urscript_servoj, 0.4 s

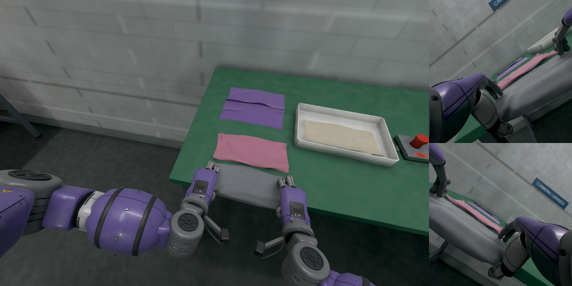R joints 19 38 -51 115 -49 -55 84, 423 -124 -4, 55 0 -84, 84 0 55, 65, tips 15 7 124, 24 87 125, 7 87 125, -10 40 66. L joints 59 40 -98 116 -32 -82 102, 420 84 1, 47 0 -88, -88 0 -47, 65, tips 15 -7 125, 24 -87 125, 6 -86 125, -10 -40 66. Torso joints 475. Base. Head 12 50. Camera 140 16 540, 63 13 -77, 21 -98 0
servoj([0.3289, 0.6623, -0.8943, 2.0073, -0.8533, -0.9619, 1.4704]) # right
rq_move(83) # right
set_thumb([0.015, 0.007, 0.124]) # right
set_index([0.024, 0.087, 0.125]) # right
set_middle([0.007, 0.087, 0.125]) # right
set_ring([-0.010, 0.040, 0.066]) # right
servoj([1.0277, 0.6947, -1.7045, 2.0329, -0.5541, -1.4225, 1.7800]) # left
rq_move(83) # left
set_thumb([0.015, -0.007, 0.125]) # left
set_index([0.024, -0.087, 0.125]) # left
set_middle([0.006, -0.086, 0.125]) # left
set_ring([-0.010, -0.040, 0.066]) # left
set_torso([0.475])
set_base([0.000, 0.000, 0.0000])
set_head([0.2091, 0.8737])

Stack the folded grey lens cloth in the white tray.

servoj([0.3639, 0.6834, -0.8875, 2.0817, -0.6781, -1.0237, 1.3484]) # right
set_index([0.024, 0.086, 0.125]) # right
set_middle([0.006, 0.087, 0.125]) # right
servoj([1.0560, 0.7041, -1.6746, 2.0582, -0.4709, -1.4111, 1.7376]) # left
set_thumb([0.015, -0.007, 0.124]) # left
